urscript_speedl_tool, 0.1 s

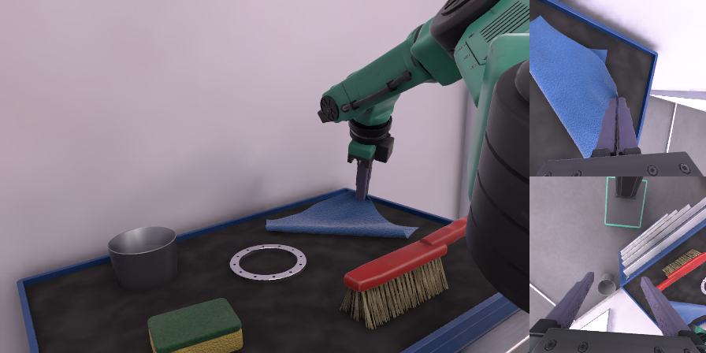R 420 42 411, 0 100 0, -98 0 20, 80. L 172 257 776, 3 89 46, 54 -40 74, 2. Camera 1273, -2 27 96, 100 6 0

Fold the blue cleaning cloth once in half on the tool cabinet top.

speedl(in_tool([0.000, 0.000, 0.000, 0.00, 0.00, 0.00]), a=5) # right
rq_move(0) # right
speedl(in_tool([-0.084, 0.056, 0.005, -0.03, -0.09, 0.71]), a=5) # left
rq_move(245) # left
